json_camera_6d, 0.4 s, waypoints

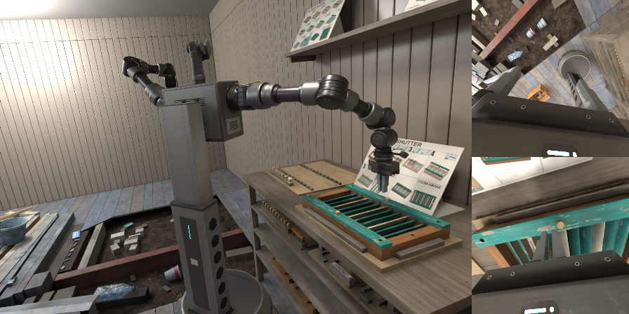R 596 129 1081, 10 97 23, 30 19 -93, 9. L -423 -310 1847, 10 97 24, 84 4 -55, 110. Base. Camera 560, -11 -97 -24
{"right": {"position": [0.596, 0.129, 1.081], "rotation": [0.948, -0.167, 0.269, 0.299, 0.194, -0.934], "gripper": 0.009}, "left": {"position": [-0.423, -0.310, 1.847], "rotation": [0.537, -0.255, 0.804, 0.837, 0.045, -0.545], "gripper": 0.110}, "base": [0.000, 0.000, 0.000]}

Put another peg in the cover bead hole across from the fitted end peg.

{"right": {"position": [0.548, 0.113, 1.171], "rotation": [0.948, -0.170, 0.270, 0.301, 0.195, -0.934], "gripper": 0.025}, "left": {"position": [-0.422, -0.310, 1.848], "rotation": [0.538, -0.255, 0.804, 0.837, 0.043, -0.546], "gripper": 0.110}, "base": [0.000, 0.000, 0.000]}
